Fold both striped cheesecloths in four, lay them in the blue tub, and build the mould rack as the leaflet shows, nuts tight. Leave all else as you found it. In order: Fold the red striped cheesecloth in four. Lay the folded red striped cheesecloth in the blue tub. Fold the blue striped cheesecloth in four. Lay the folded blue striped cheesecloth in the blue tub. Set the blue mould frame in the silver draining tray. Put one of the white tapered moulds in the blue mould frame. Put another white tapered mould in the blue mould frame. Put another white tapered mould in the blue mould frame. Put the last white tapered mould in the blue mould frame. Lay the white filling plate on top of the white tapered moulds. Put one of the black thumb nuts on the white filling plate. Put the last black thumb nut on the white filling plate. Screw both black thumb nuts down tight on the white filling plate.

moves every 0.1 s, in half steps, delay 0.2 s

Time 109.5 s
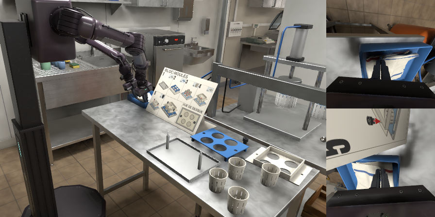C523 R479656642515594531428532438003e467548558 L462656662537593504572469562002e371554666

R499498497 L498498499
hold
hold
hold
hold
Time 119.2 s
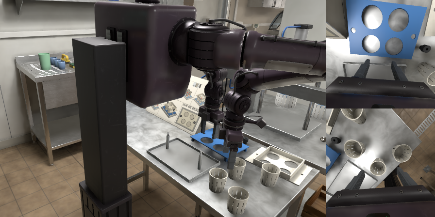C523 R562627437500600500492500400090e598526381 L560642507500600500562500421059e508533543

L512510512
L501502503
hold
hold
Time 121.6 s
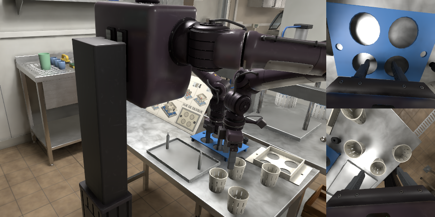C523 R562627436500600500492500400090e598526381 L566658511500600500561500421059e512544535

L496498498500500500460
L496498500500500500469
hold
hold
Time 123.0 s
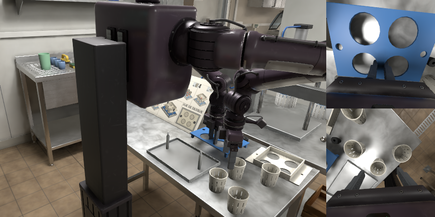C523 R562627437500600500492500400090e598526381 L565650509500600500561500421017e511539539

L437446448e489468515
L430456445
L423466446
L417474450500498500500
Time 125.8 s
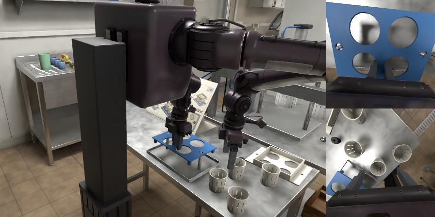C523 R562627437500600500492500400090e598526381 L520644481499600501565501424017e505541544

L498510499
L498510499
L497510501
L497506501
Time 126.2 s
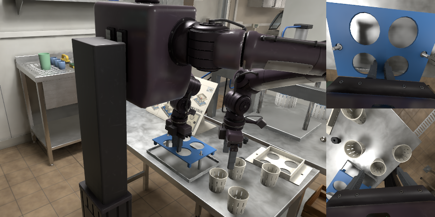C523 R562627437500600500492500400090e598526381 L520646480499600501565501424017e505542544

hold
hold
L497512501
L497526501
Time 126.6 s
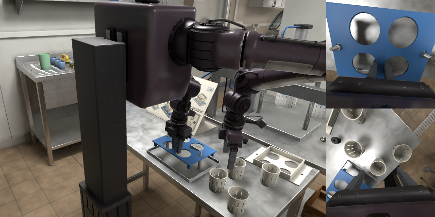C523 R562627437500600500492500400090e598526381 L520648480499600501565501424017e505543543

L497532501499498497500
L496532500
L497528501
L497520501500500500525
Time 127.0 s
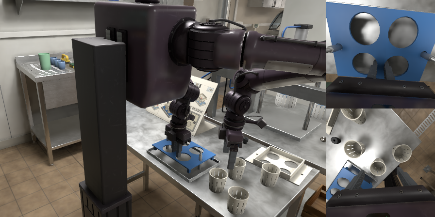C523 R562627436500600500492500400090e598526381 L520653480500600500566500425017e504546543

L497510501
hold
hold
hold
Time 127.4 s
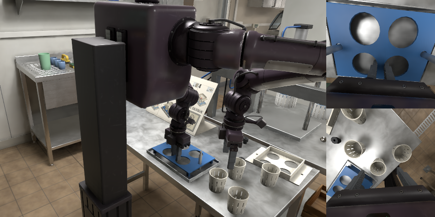C523 R562627437500600500492500400090e598526381 L520657481500600500565500424017e504549542

hold
hold
hold
R494500504 L498476499
R491502507 L499450497e506468507
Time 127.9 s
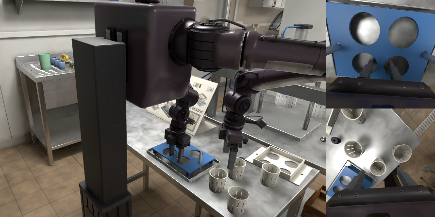C523 R562627437500600500492500400090e598526381 L520657481500600500566500425042e504549542

R490502509 L499428497e507456509
R489504511 L496414500500500500528e503450514
R486508512 L487414516
R485510511 L477424536
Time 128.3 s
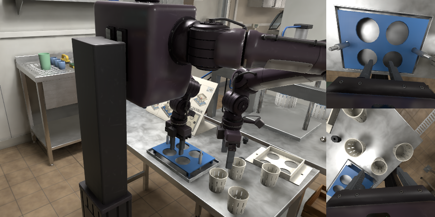C523 R560627438500600500492500400090e599526384 L520645480500600500566500425042e505543543

R486512512 L461450564
R489514511 L447476586
R491518507 L441490595
R494518504 L441492595e378464554
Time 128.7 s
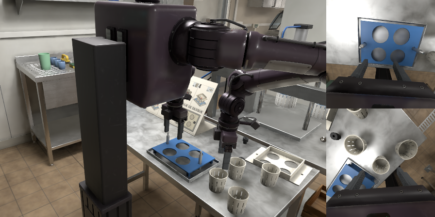C523 R558630440500600500492500400090e601528389 L514632490500600500566500425070e497532552

R495518502 L442490593e360476540
R496518500 L443488591e337498528
R498518499500502500500 L443488591e334504509
R498516499 L445490592e347502489
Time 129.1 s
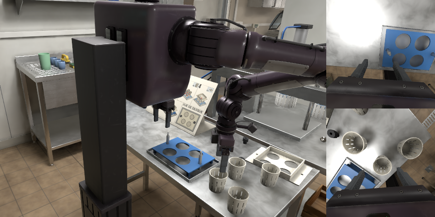C523 R557634442500600500492500400090e601531392 L502629512500600500566500425070e469526565

R498514499500500500500 L449490592e367494475
R500512500 L452492584e390490472
R501510498 L463494563e425496473
R499508497 L475496539
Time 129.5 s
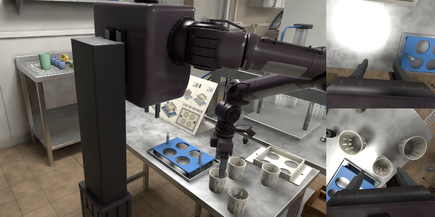C523 R557638442500600500491500400090e601533393 L490627532500600500566500425070e434526563

L487496521
hold
hold
hold
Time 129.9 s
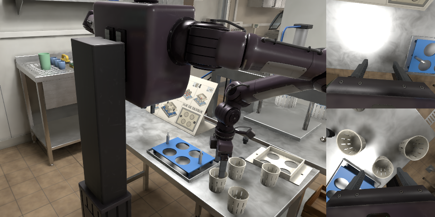C523 R557640442500600500491500400090e601534394 L486627540500600500566500425070e422525558

hold
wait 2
L500500496
hold
L501498498
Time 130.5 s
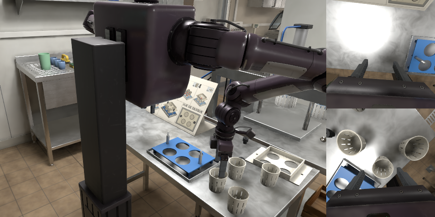C523 R557639442500600500491500400090e601534394 L486627540500600500566500425070e422525558

hold
hold
R497514492e497514492
R495530487e494528482
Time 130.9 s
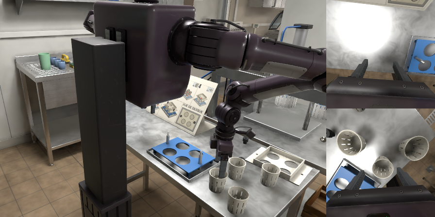C523 R557639442500600500491500400090e601534394 L486627540500600500566500425070e422525559

R494540489
R497542492
R499536497
R501526498
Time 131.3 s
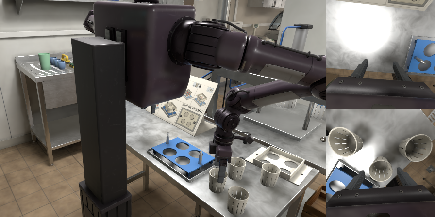C523 R556645440500600500491500400090e600538392 L486627540500600500566500425070e422525559

R500514500
hold
R499498497
R499498497502500501460
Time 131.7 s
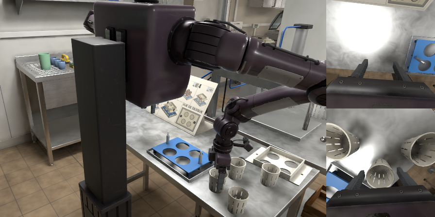C523 R557651440500600500492500400090e600541393 L486627540500600500566500425070e422525559

R499498497500500500460
R499500497500500500460
hold
R499500497500500500460
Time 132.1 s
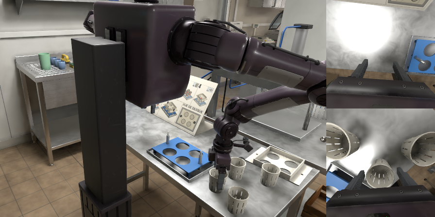C523 R556651440500600500492500400090e599541392 L486627540500600500566500425070e422525559

R499498497500500500460
R498498499500500500490
R500498500500500500490
R501500498500500500490
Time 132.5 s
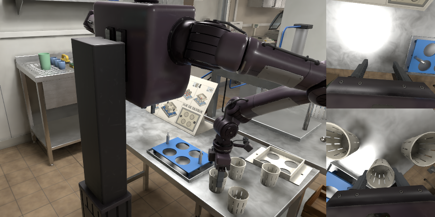C523 R556651440500600500492500400065e599541392 L486627540500600500566500425070e422525559

R499500497
hold
hold
hold
hold
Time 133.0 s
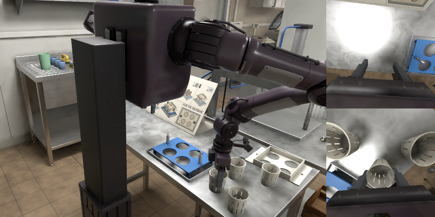C523 R556651440500600500492500400065e599541393 L486627540500600500566500425070e422525559

hold
R499478502
R498454506
R494428508
R492412514
R483412530e514462540
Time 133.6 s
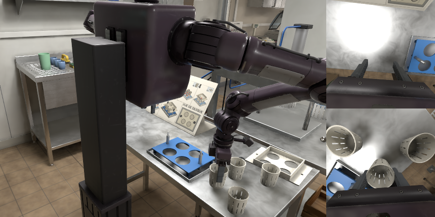C523 R556645441500600500491500400065e600539392 L486627540500600500566500425070e422525559

R475424550e514468577
R467454575e508484612 L498500499
R458480591e497488633
R454492596500498500500e483484636
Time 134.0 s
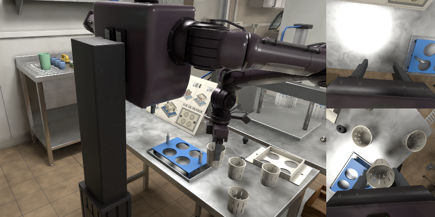C523 R552627450500600500491500400065e602532400 L486627539500600500566500425070e422525559

R454496596e470486624
R454496591e462482612
R455494592e456482601
R457494593e453494587
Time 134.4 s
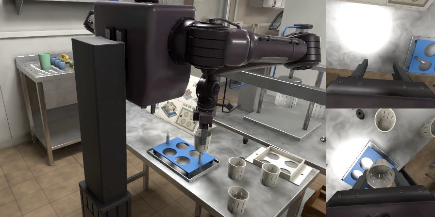C523 R542626472500600499492499400065e598529429 L486627540500600500566500425070e422525559

R458498591e451502577
R461508583e451512566
R465520574
R477544545
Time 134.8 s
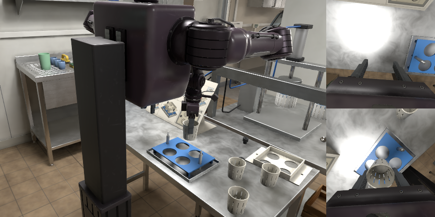C523 R533625492500600499492499400065e588527450 L486627540500600500566500425070e422525559

R491562518503498499500
R497558501e487540505
R502544496e494536498
R502522496
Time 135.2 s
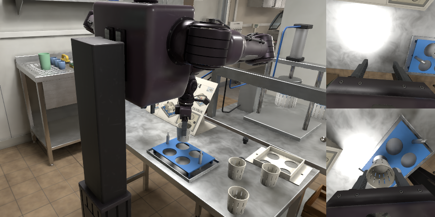C523 R529636502500600500493500400065e579534458 L486627540500600500566500425070e422525559

R499506497
hold
hold
hold
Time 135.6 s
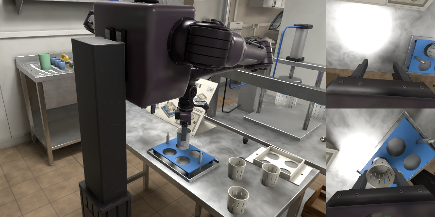C523 R529640501500600500493500400065e579538458 L486627540500600500566500425070e422525559

hold
R502498494
R504498495
R502498496
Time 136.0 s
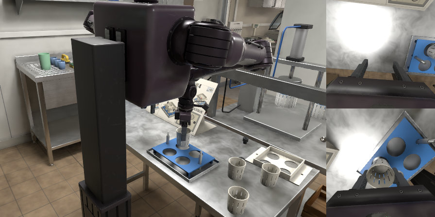C523 R529640501500600500493500400065e579538458 L486627540500600500566500425070e422525559

hold
R499498497
hold
R498504499
R497516501
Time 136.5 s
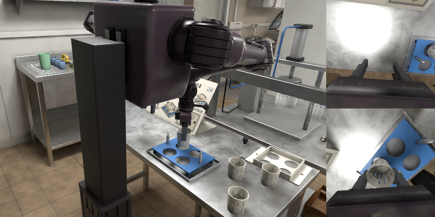C523 R529640501500600500493500400065e579538458 L486627540500600500566500425070e422525559

R497528501
R498532499
R499530497
R499524497
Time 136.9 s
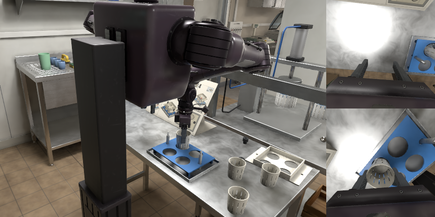C523 R529645502500600500493500400065e578540458 L486627540500600500566500425070e422525559

R499516497500500500515
hold
hold
hold
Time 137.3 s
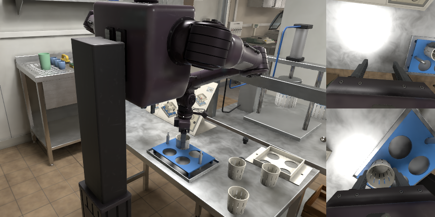C523 R529650502500600500493500400065e576544459 L486627540500600500566500425070e422525559

hold
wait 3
R500480496
R500458496500500500510
R503436493
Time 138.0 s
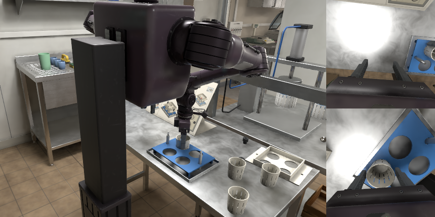C523 R529650502500600500493500400080e576544459 L486627540500600500566500425070e422525559

R511428485
R538448466e540464467
R563476446e553472444
R577492434499502502500e558478429
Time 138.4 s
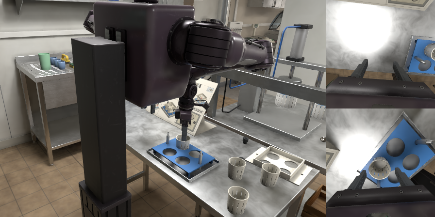C523 R530637501500600500493500400086e580537457 L486627540500600500566500425070e422525559

R578498433e554480423
R577498434
R575498438
R576498436
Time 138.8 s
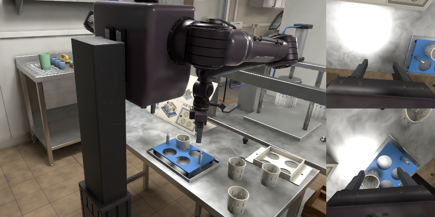C523 R545634488500600500492500400090e592532442 L486627540500600500566500425070e422525559

R576498436500502500500
R578500437e524480410
R575504438e514482419
R567510443e508492428
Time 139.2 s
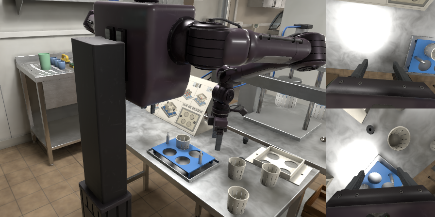C523 R562634475500600500492500400090e600528422 L486627540500600500566500425070e422525559

R552520452e504502443
R537526468e502504468
R524524479
R511514489
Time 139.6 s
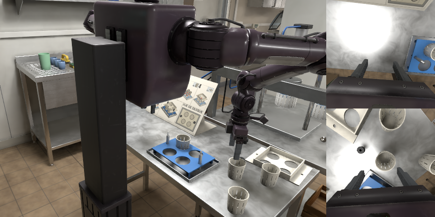C523 R577636463499600500492500400090e602526406 L486627539500600500566500425070e422525559

hold
hold
hold
hold
